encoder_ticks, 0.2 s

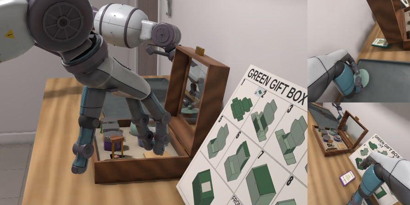R joints 95 88 -48 99 105 -70 -22, 647 -565 165, 0 0 -100, 85 53 0, 119, tips 21 -14 152, 30 130 154, 6 130 155. L joints 130 34 -105 68 109 -45 -15, 956 142 34, 0 0 -100, -72 70 0, 2, tips 24 -41 134, 28 -70 136, 9 -56 78. Torso joints 351. Base. Camera 582 -1235 423, 17 95 -26, 98 -17 1
3132,3052,1500,3177,3241,1252,1801,119,21,-14,152,30,130,154,6,130,155,3523,2432,850,2827,3288,1532,1874,2,24,-41,134,28,-70,136,9,-56,78,351,0,0,2048

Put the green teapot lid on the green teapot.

3132,3054,1500,3178,3241,1253,1800,119,21,-13,152,30,130,154,6,130,155,3532,2434,855,2830,3287,1521,1879,0,25,-47,131,28,-65,133,9,-56,78,351,0,0,2048
